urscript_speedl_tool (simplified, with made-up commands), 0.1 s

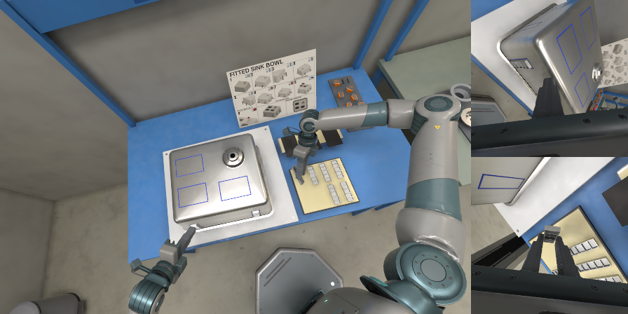R 157 940 307, -7 87 -48, 56 44 71, 25. L -270 814 68, 18 71 69, 17 -71 68, 0. Base. Camera 1018, -12 91 39, 99 13 0

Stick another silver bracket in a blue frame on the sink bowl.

right: speedl(in_tool([0.137, 0.010, -0.063, -0.17, 0.48, -0.90]), a=5)
right: rq_move(255)
left: speedl(in_tool([0.000, 0.000, 0.000, 0.00, 0.00, 0.00]), a=5)
left: rq_move(255)
set_base([0.000, 0.000, 0.00])
